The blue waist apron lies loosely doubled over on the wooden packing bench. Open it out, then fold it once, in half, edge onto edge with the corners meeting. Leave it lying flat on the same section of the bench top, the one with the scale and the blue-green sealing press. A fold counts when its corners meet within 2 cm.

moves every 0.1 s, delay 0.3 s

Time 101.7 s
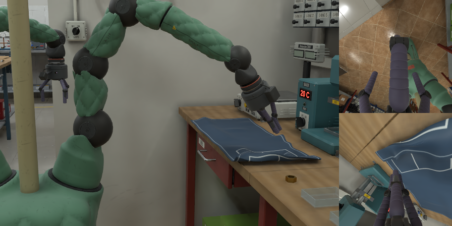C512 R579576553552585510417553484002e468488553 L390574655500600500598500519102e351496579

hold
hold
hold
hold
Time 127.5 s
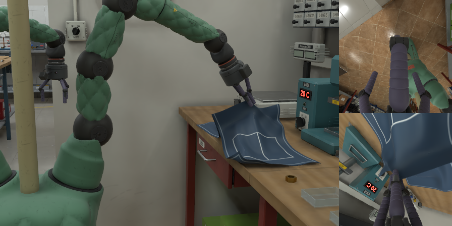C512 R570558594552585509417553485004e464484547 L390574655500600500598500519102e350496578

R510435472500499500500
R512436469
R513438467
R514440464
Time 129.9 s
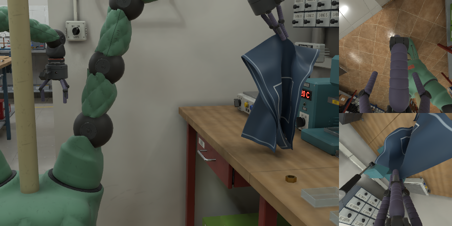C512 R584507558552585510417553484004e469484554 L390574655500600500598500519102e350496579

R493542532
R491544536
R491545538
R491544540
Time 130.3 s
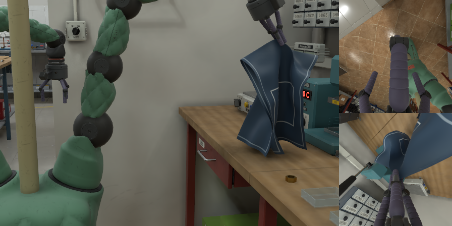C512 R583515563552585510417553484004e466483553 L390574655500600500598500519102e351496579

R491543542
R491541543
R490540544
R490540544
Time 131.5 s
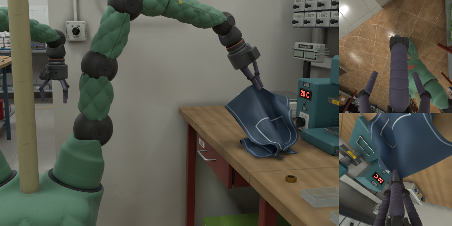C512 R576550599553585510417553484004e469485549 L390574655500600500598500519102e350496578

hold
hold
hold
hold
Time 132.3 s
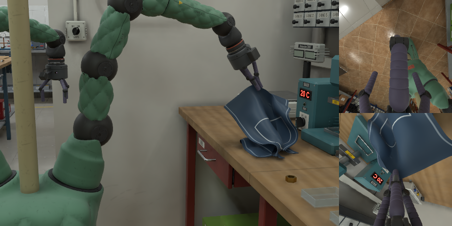C512 R576550599552585510417553484004e469485549 L390574655500600500598500519102e350496578

hold
hold
hold
hold
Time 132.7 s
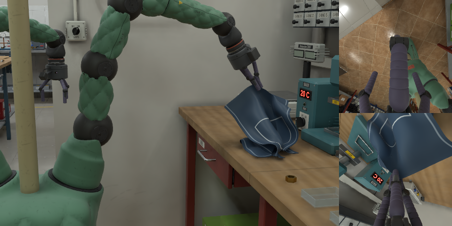C512 R576550599552585510417553484004e469485549 L390574655500600500598500519102e351496578

hold
hold
hold
hold
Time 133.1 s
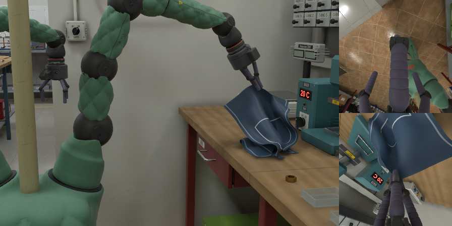C512 R576550599552585510417553484004e469485549 L390574655500600500598500519102e351496578

hold
hold
hold
hold
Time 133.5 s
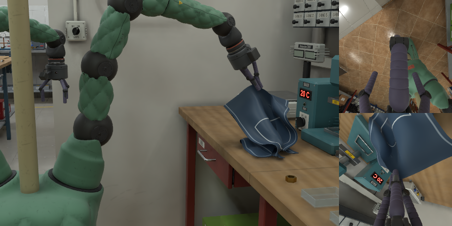C512 R576550599552585510417553484004e469485549 L390574655500600500598500519102e351496578

hold
hold
hold
hold
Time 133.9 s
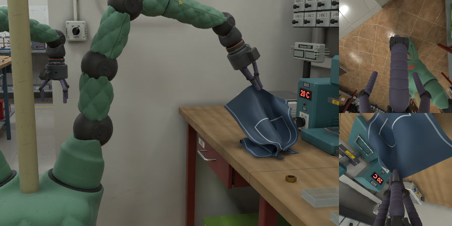C512 R576550599552585510417553484004e469485549 L390574655500600500598500519102e351496578

hold
hold
R496512515
R493527531
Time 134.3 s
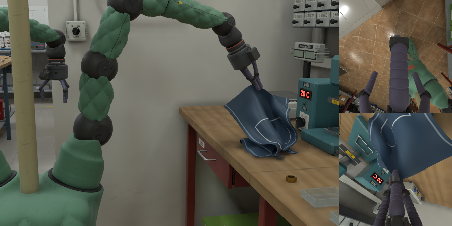C512 R576550599552585510417553484004e469485549 L390574655500600500598500519102e351496578

R491540545
R490544550
R489543552
R488542552
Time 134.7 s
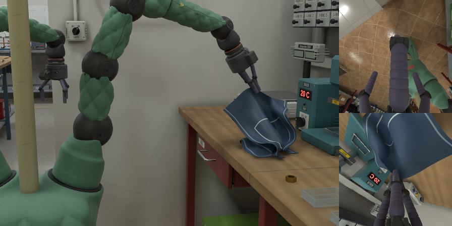C512 R575557606552585509417553484004e473486551 L390574655500600500598500519102e351496578

R488541554
R489539555
R489536557
R488533558
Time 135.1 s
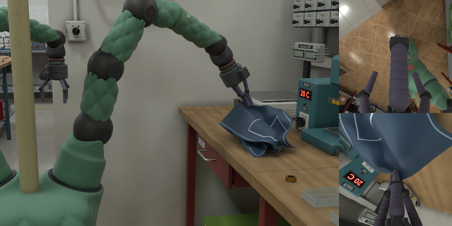C512 R571572623552585509417553484004e481491559 L390574655500600500598500519102e350496578

R487530560
R487527558
R491519542
hold
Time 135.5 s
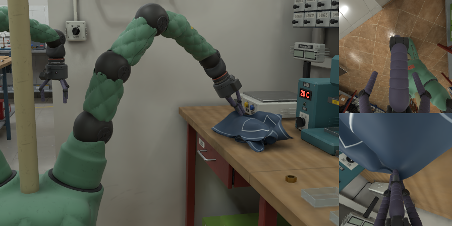C512 R568583642552585509417553484004e488498571 L390574655500600500598500519102e350496578

R498502507
hold
hold
hold
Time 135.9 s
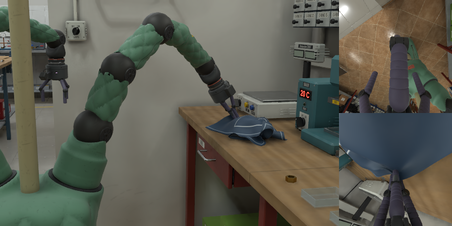C512 R566589653552585510417553484004e491502578 L390574655500600500598500519102e350496578

hold
hold
R499497500
hold
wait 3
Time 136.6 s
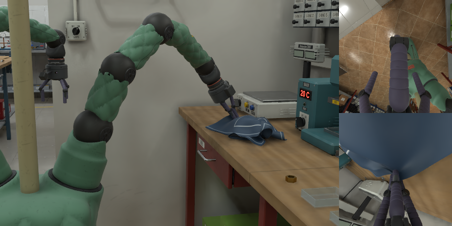C512 R566589653552585510417553484004e491502578 L390574655500600500598500519102e350496578

R501479490
R503459481
R504441473
R505436468
R505437467
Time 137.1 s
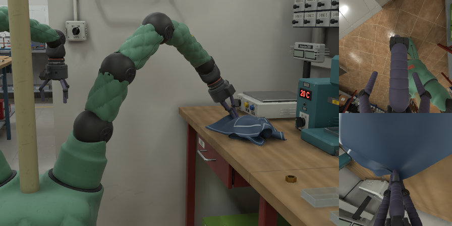C512 R566584651552585510417553484004e490500576 L390575655500600500598500519102e350496578

R506438466
R505439465
R505438463
R506439462
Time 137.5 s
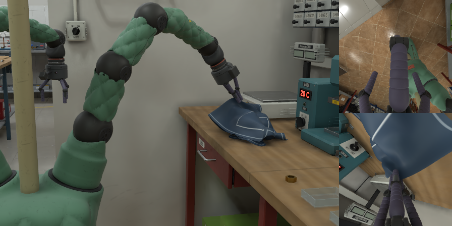C512 R568565641552585510417553484004e485494566 L390574655500600500598500519102e350496578

R506440461
R507441460
R506442459
R507442457
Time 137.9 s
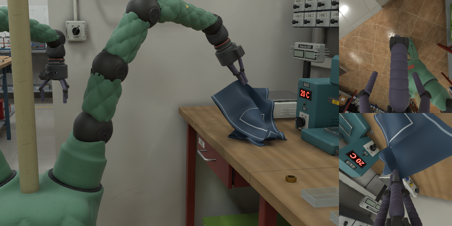C512 R570546630552585510417553484004e480489558 L390574655500600500598500519102e350496578

R507445455
R508447453
R508449451
R508453447
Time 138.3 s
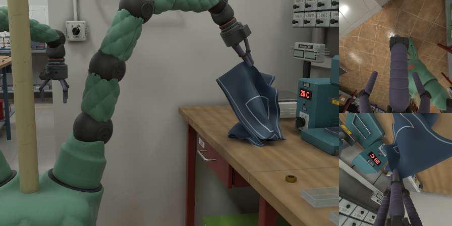C512 R573528617552585510417553484004e475487553 L390574655500600500598500519102e350496578

R508457444
R509462441
R510467438
R511473436
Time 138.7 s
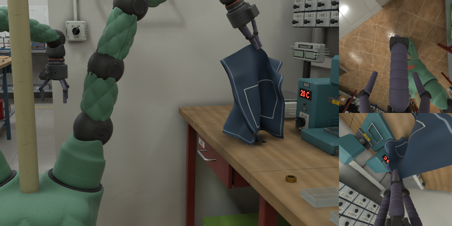C512 R576513601552585510417553484004e472485550 L390574655500600500598500519102e350496578

R511477434
R512483433
R511487432
R512493431
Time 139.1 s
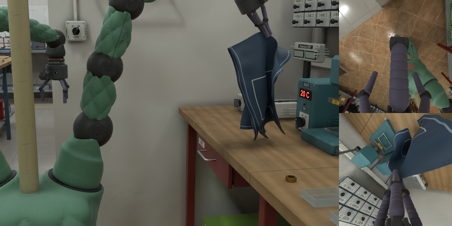C512 R579504581552585511417553484004e470484551 L390574655500600500598500519102e350496578

R511497431
R512500430
R511502433
R508502451
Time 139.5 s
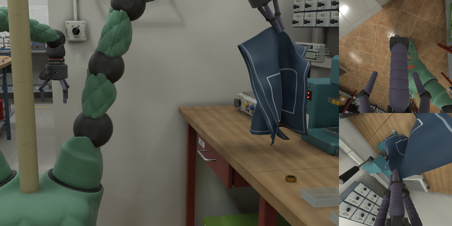C512 R584502560552585511417553484004e472485554 L390574655500600500598500519102e350496579

R504500472
hold
hold
hold
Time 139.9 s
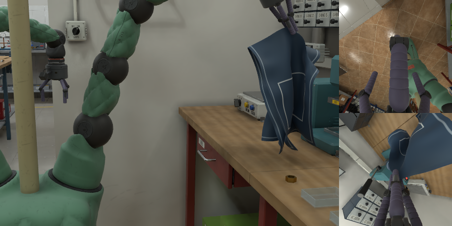C512 R587503543552585510417553484004e477487553 L390574654500600500598500519102e350496579

R499499498
hold
hold
hold
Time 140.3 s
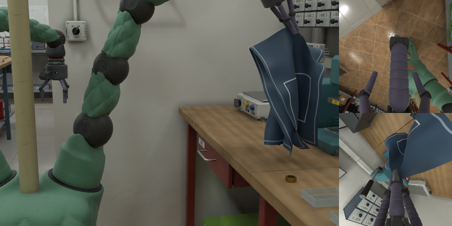C512 R587503542552585510417553484004e477487553 L390574655500600500598500519102e351496579

R495497520
R491496541
R487495560
R485494566
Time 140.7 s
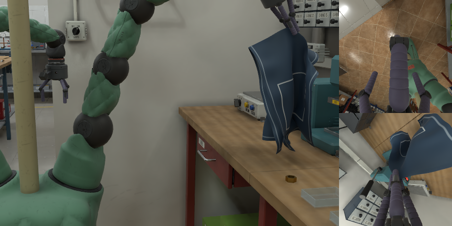C512 R587503543552585510417553484004e477486553 L390574655500600500598500519102e350496579

R485494566
R486495566
R486495566
R486495567
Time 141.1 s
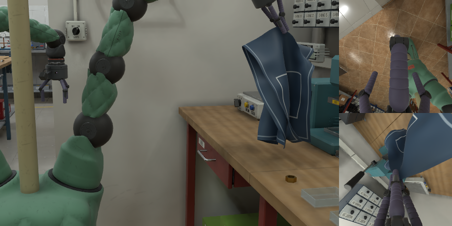C512 R583502563552585509417553484004e471484553 L390574655500600500598500519102e351496579

R486495567501499499500
R486495567
R486496567502499498500
R486497567502500497500
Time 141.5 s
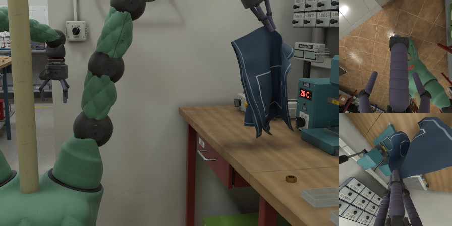C512 R579501585552585509417553484004e472485552 L390574655500600500598500519102e351496578

R486498567502500496500
R486498567501500496500
R486498567501500496500
R486499567501500496500
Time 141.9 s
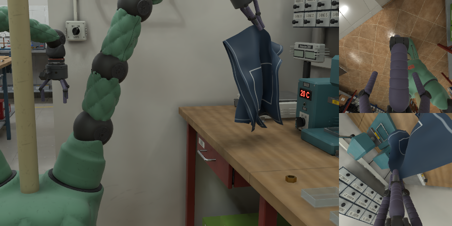C512 R575501607555583510418556485004e477487554 L390574655500600500598500519102e350496578

R486499567502499495500
R486499567502499495500
R486499567502499494500
R485499567502500494500
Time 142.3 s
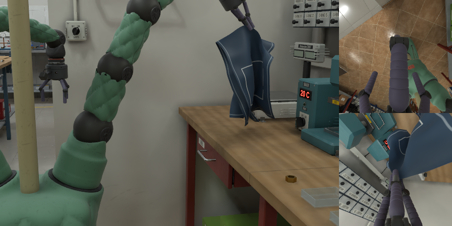C512 R570501629558581510421559485004e482490564 L390574655500600500598500519102e350496578

R486500567501500494500
R486499563501500494500
R490499545
R493499525501500497500
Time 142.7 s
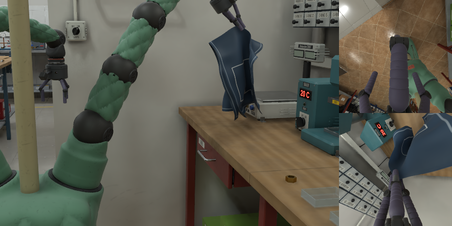C512 R566501651563577512424564486004e485496580 L390574655500600500598500519102e350496578

hold
hold
R499498498
hold
